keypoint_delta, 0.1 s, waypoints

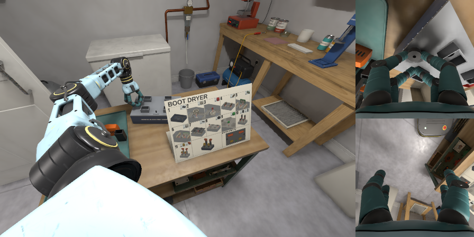R 414 289 -9, 0 100 0, -74 0 67, 112, tips 19 -66 131, 19 66 131, -19 66 131, -19 -66 131. L -239 505 568, 18 96 -20, 76 0 65, 21, tips 18 18 130, 19 -19 130, -19 -5 129, -19 5 129. Base. Head 42 48. Camera 603, 0 74 67, 100 0 0

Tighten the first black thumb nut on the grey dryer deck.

R499500500 L504499503478501477492500506t500481492i501530484m500523485r500477485 B501500500 E498500
